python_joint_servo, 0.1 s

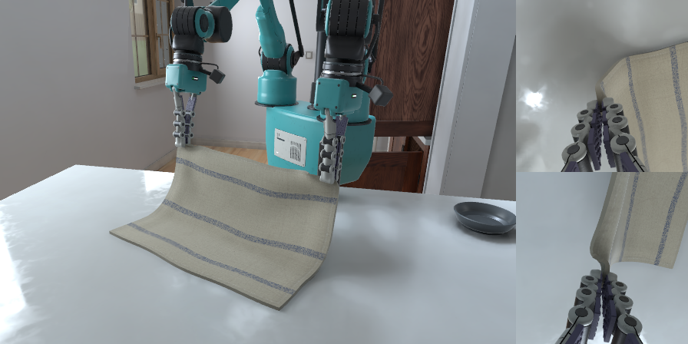R joints -35 46 116 0 78 106, 604 232 1152, 16 12 -98, 93 32 19, 2. L joints 43 36 123 2 87 66, 479 577 1152, 6 0 -100, 94 32 5, 2. Torso joints 355. Camera 956 1047 1374, -54 -78 -32, -83 56 2
right.servo_j([-0.617, 0.802, 2.023, 0.006, 1.362, 1.849])
right.gripper.move(0.002)
left.servo_j([0.742, 0.632, 2.141, 0.034, 1.523, 1.158])
left.gripper.move(0.002)
torso.move(0.355)

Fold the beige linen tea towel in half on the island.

right.servo_j([-0.617, 0.809, 2.027, 0.003, 1.359, 1.854])
right.gripper.move(0.000)
left.servo_j([0.742, 0.644, 2.142, 0.033, 1.523, 1.168])
